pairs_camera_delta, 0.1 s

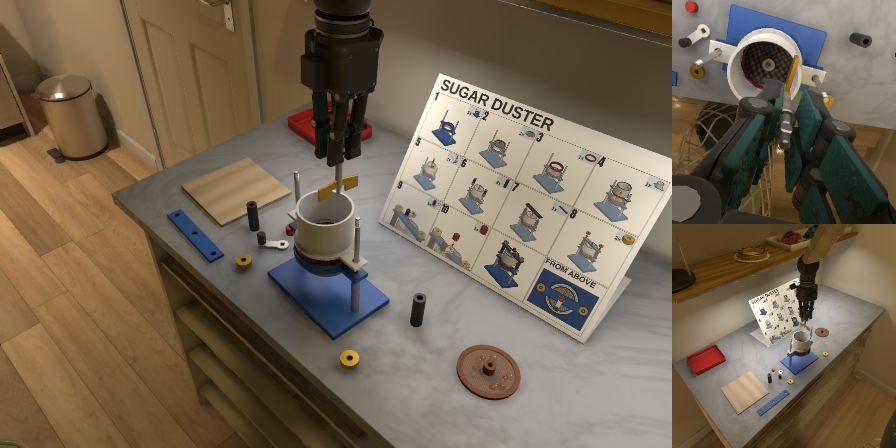R 3 -105 707, -2 78 63, 62 50 -60, 13. Base. Camera 680, 0 -76 -65

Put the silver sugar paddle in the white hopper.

position x=-18 y=+9 z=+24 rotation rx=+0.5 ry=-1.7 rz=-1.4 grip=-6 | base forward=+0 left=+0 turn_left=+0.0
